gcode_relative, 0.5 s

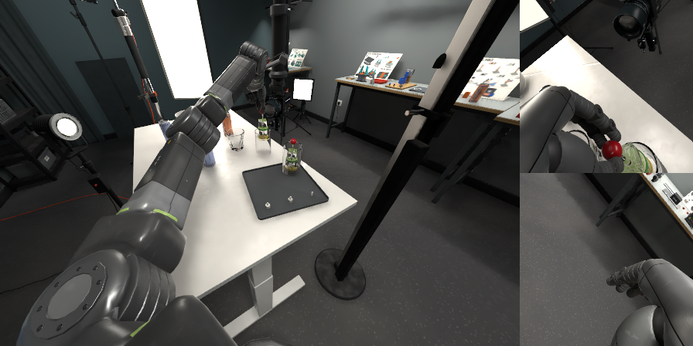R 356 -430 299, 0 0 -100, 100 0 0, 96, tips 15 -12 123, 21 106 124, 4 106 125, -13 107 122, -28 104 102. L 659 520 218, 14 -10 -99, -59 -81 0, 14, tips 15 -31 124, 25 -60 126, 6 -61 125, -10 -43 56, -22 -42 51. Base. Head 39 36. Camera 93 55 462, 59 52 -62, 63 -77 -4

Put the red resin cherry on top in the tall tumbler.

T1 G91 G1 X0.3 Y0.7 Z0.1
T2 G91 G1 X-0.1 Y1.7 Z-60.6 A0.0 B0.0 C0.0 S0.0
T2 M100 (thumb) 1.3 0.0 0.1
T2 M100 (middle) 0.0 -0.6 1.0
